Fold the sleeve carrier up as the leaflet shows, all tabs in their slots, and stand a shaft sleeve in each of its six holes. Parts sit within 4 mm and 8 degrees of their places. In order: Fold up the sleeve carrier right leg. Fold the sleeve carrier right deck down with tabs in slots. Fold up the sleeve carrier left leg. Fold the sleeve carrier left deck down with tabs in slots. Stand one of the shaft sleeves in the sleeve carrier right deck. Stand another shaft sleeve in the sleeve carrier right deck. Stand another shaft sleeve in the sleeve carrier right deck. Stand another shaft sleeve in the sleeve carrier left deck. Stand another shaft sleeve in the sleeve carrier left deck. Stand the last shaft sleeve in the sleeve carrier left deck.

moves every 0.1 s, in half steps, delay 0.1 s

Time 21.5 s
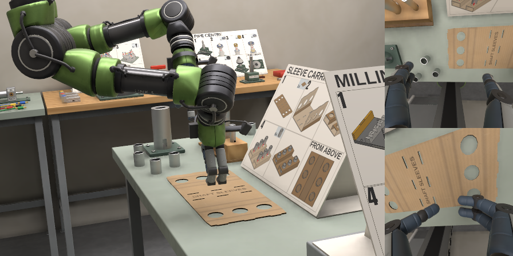C512 R507593546498599514516514402031t500475630i512523630m488523630e427517533 L494564607499600506516506402126t500575645i512426647m488426647e406515637

B509443524
B508448522
B507453520
B506459517
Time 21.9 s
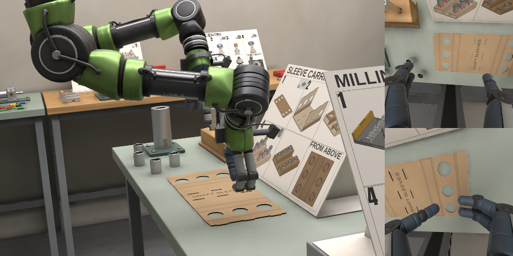C512 R521593532497599514524514404031t500475630i512523630m488523630e443517511 L503564592498600506524506403126t500575645i512426647m488426647e414515613

B505465515
B504472512
B503479509
B502486506
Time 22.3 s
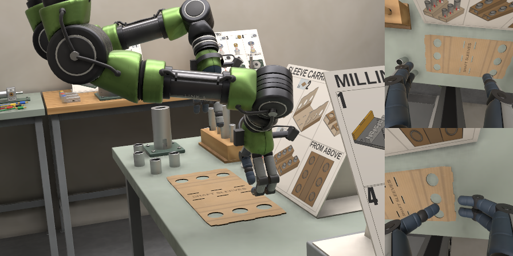C512 R527593526496599514527514405031t500475630i512523630m488523630e450517503 L508564586498600506527506404126t500575645i512426647m488426647e417515605

hold
hold
hold
hold
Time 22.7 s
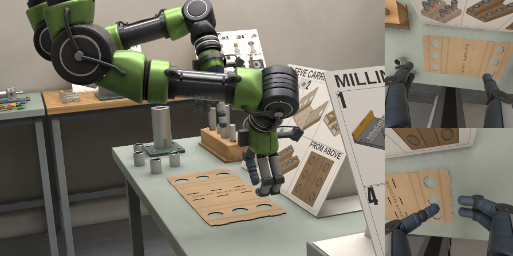C512 R528593526496599513528514405031t500475630i512523630m488523630e452517501 L508564585498600505528506404126t500575645i512426647m488426647e418515602

hold
hold
R500508513 L499526503
R500520527 L498556507
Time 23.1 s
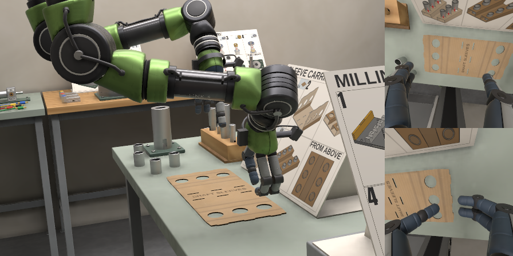C512 R529593526496599514528514405031t500475630i512523630m488523630e452517501 L509564585498600505528506404126t500575645i512426647m488426647e418515602

R499540530 L496588514
R498554520 L497604518
R499560509 L497610518
R499556503 L497610516
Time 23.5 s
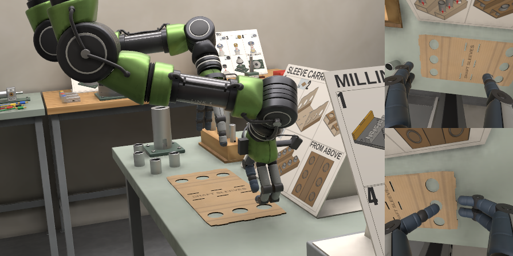C512 R529601529496599513528514405031t500475630i512523630m488523630e455516502 L508580588498600505528506404126t500575645i512426647m488426647e419515602

R497540499 L497604509
L497596505
L497582503
L496570501
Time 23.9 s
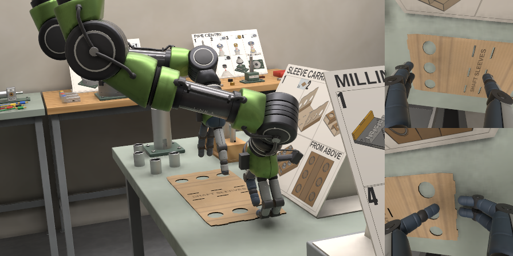C512 R529606529496599514528514405031t500475630i512523630m488523630e457516502 L508596589498600505528506404126t500575645i512426647m488426647e422514603

L496556501
L498544501
L496538501
L496532501
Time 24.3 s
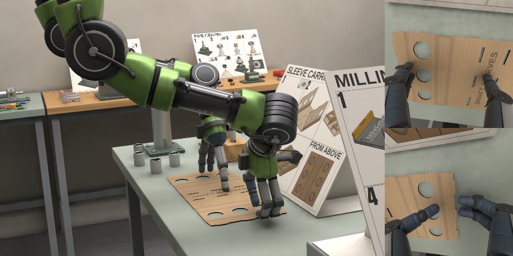C512 R529606529496599514528514405031t500475630i512523630m488523630e457516502 L509604589499600504528505404126t500576645i512426647m488426647e425513603

L494530502
hold
Lt500498501
L496524499
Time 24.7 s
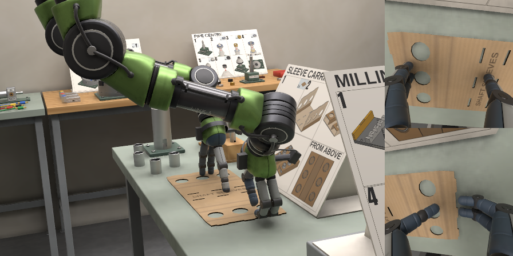C512 R528606530496599513528514405031t500475630i512523630m488523630e458516502 L509605589500600502527501404126t500577645i512426646m488426646e426512603

Lt500497501
Lt500497502
hold
R503500501 L496524499509498503500t500497502i500502501m500502501
R506502500
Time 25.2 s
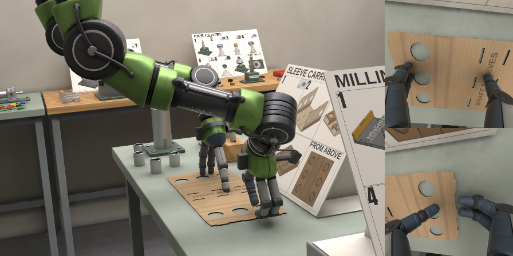C512 R528606529496599513528514405031t500475630i512523630m488523630e458516502 L509605589500600501527501404126t500576645i512425646m488425646e426513603

hold
Lt500496501
hold
Li500503501m500503501
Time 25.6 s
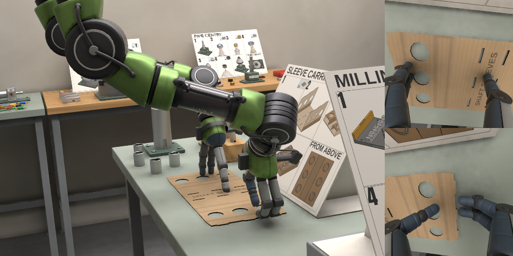C512 R529606529496599514528514405031t500475630i512523630m488523630e459516502 L509605589500600501527501404126t500576645i512425646m488425646e426513603

Lt500496502
hold
R501504502 Lm500504502
R501514504 L496526499i500504502
R499520504 L497530497
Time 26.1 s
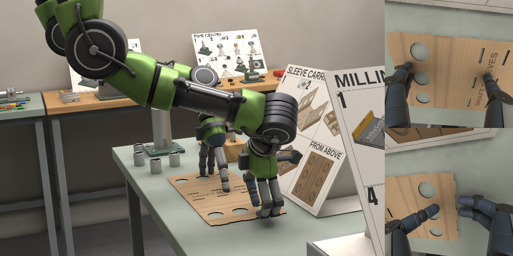C512 R529606530496599513528514405031t500475630i512523630m488523630e459516502 L509605589500600501527501404126t500576645i512425646m488425646e426513603

R501520502 Lm500504502
R501514502 L497532497t500495503m500505502
Li500505502
R502508499 Lt500496502
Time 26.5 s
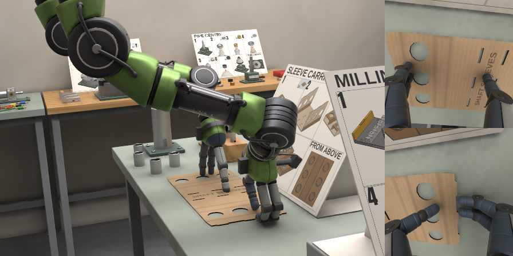C512 R528608530497599513528514405030t500475630i512523630m488523630e460515502 L509605589501600501527500404126t500575646i512424646m488424646e426512603

Li500506502m500506502
R502508499i500501501m500501501
Lm500507502
Rm500501502 Li500507502
Ri500501502m500502502 Lm500508503
Ri500502502 Li500507503
R501504504 Li500507503
R500500508i500502502m500502502 Lm500508503
R500500513m500502502 Li500508503m500509503
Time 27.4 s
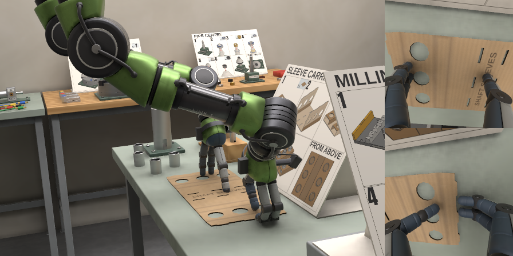C512 R528608530497599513528513405031t500475630i512524630m488524630e460515502 L509605589501600501527500404126t500575646i512425646m488424646e426512603

R498502515m500501502
Lm500509503
R500504506 Li500509503m500509504
Ri500498500m500498500 Lt500496501m500510504
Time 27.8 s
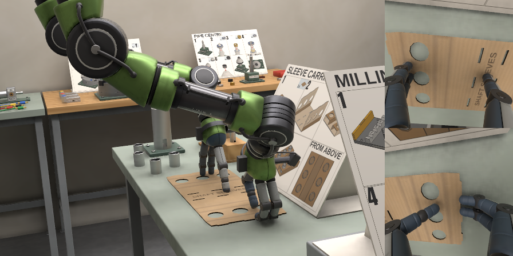C512 R528607532497599513528513405034t500475630i512526632m488526632e459516502 L509605589501600501527500404126t500575646i512425646m488425646e426512603

hold
Ri500497499m500497499 Li500509504
Ri500496499m500496499
Lt500496502m500511504
R500504506i500496499m500495499
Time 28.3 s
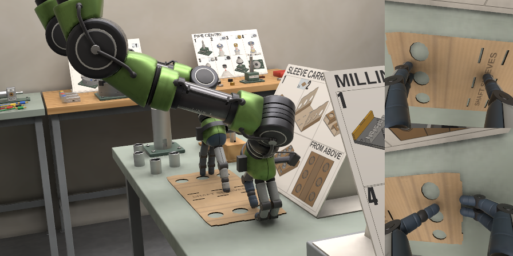C512 R528607532497599513528513405034t500475630i512526632m488526632e459516502 L509605589501600501527501404126t500575645i512425647m488425646e426512603

R500502506i500495498m500495498 Li500510503
R500496506m500494498 Lm500511504
R500490506i500494498 Li500510503
R498484507i500493497m500493497
R499478509m500492497 Lt500496503m500512505
R497476511 Li500510504
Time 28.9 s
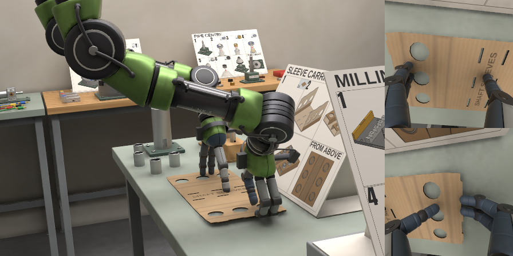C512 R528605532497599513528514405034t500475630i512526631m488526632e457516502 L509605589501600501527501404126t500575645i512426646m488425646e426513603

R496472514498500501500i500492497m500491497 Lm500512504
R495468518494500500500 Lt500496502
R493466525487500498500i500491496m500490496 Li500510503
R492462534480500496500
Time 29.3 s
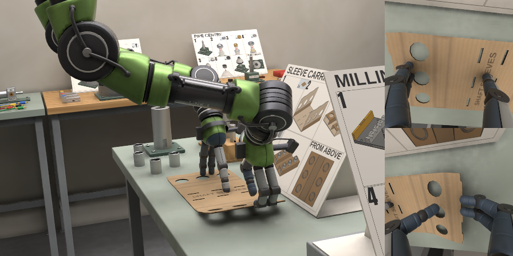C512 R528599533498599510528510404034t500475630i512526631m488526631e454517503 L509604589501600501527501404126t500575646i512426647m488426647e426512603

R488464541475500495500i500490496 Lt500496501m500512504
R486466548475500493500m500489496
R486472555475500493500i500490497
R484478557477500494500 Lt500496501
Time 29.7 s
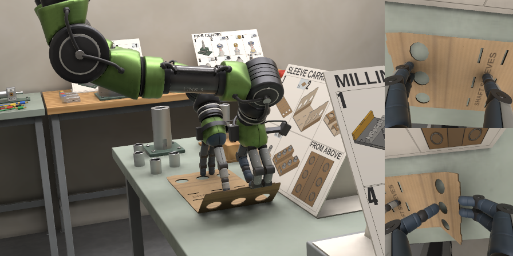C512 R526593539502600495528495404029t500475630i512522628m488522628e449517504 L509605589501600501527501404126t500575645i512427647m488426647e426512603

R483486560480500496500m500493499 Li500509503m500512503
R483494560482500497500i500496501
R488494543i500499502m500498502 Li500508503
R499488509498500501500i500502503m500500503
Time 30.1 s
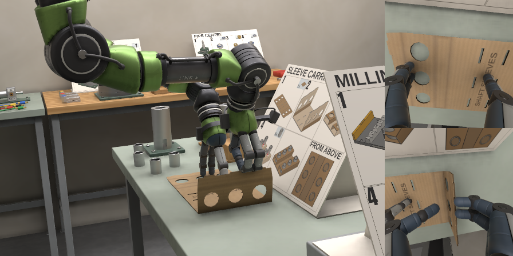C512 R523590548505599485528484405024t500475630i512516627m488517627e449517506 L509605589500600502527502404126t500576645i512427647m488427647e426512603

R509488470509500503500i500503503m500502503 Lt500495503
R519500440518500505500i500504502m500503502 Li500507503m500510504
R523518426525500507500i500505501m500504501 Lt500494503i500507502
R525538425528500508500m500505501
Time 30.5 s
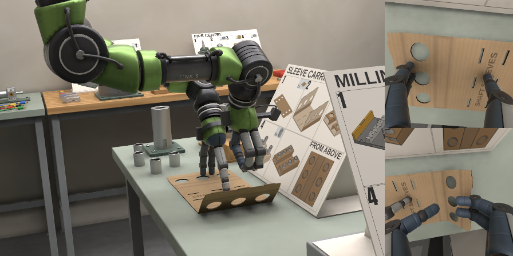C512 R525589542503600492528492404027t500475630i512520630m488519630e448518504 L509605589501600502527501404126t500576645i512427647m488427647e426512603

R523550434528500508500i500503500m500504500 Li500506502m500509503
R518558448526500509500
R513558467523500507500i500501500
R508554485519500507500
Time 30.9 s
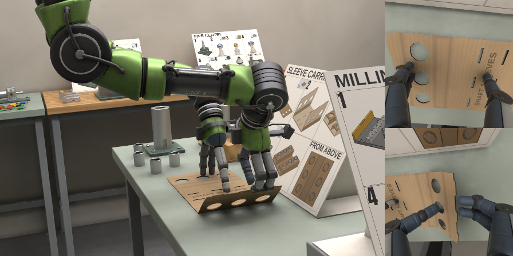C512 R527597533498600507528508404030t500475630i512523630m488523631e453517503 L509605589500600501527501404126t500575645i512427647m488427647e426512603

R504544499514500504500 Li500506502m500509503
hold
hold
hold
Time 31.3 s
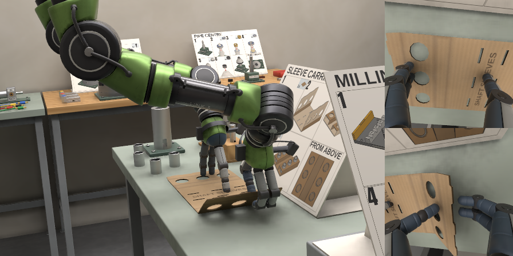C512 R527602533496599513528514405031t500475629i512523630m488523631e456516502 L509605589500600501527501404126t500575645i512427647m488426647e426512603

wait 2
Li500505502
R504504499
R506506498
Lm500508503
Lt500495503
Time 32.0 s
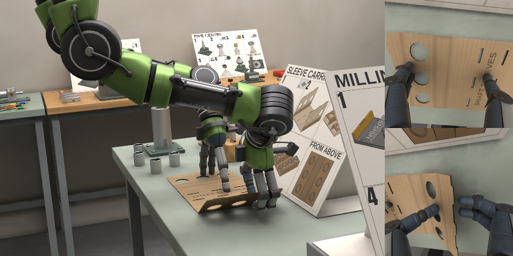C512 R528603533496599513528514405031t500475629i512523630m488523631e457516502 L509605589500600501527501404126t500575645i512426647m488426647e426512603

hold
hold
R503516501498500501500 Lt500495502
R503528501496500499500 Li500505502
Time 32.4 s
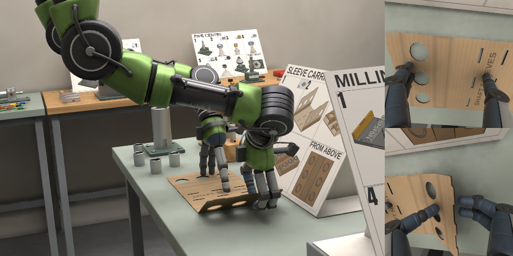C512 R528603533496599513528514405031t500475629i512523630m488523631e457516502 L509604589501600501527501404126t500575646i512426647m488426647e426512603

R503538503486500496500 Lt500495501
R503538501477500493500
R501532502470500491500
R501528502468500491500
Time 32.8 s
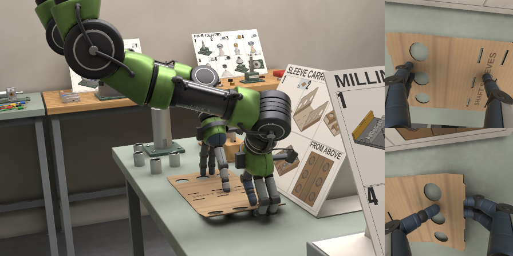C512 R528607533498600506528506404031t500476628i512525631m488525631e457516503 L509605588501600501527501404126t500575645i512426647m488426647e426512603

R501524502469500493500t500498503
R501522502471500494500t500499503i500496498m500496498
R501518502473500494500t500501502i500494497m500494497
R501516504475500493500t500501502i500493497m500493497
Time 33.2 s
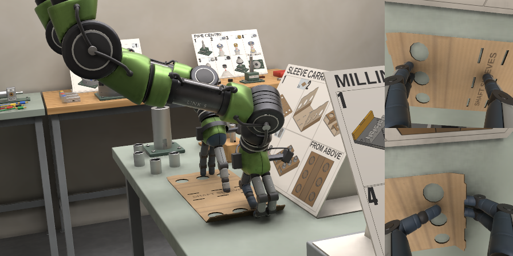C512 R528608534503599490528489405030t500480624i512527632m488526632e455516505 L509605588501600501527501404126t500575645i512426647m488426647e427512603

R501514504475500493500
R500510506477500494500
R500508506479500494500t500498504 Lt500495503
R499504509482500495500t500496504i500494497m500494497 Li500505502
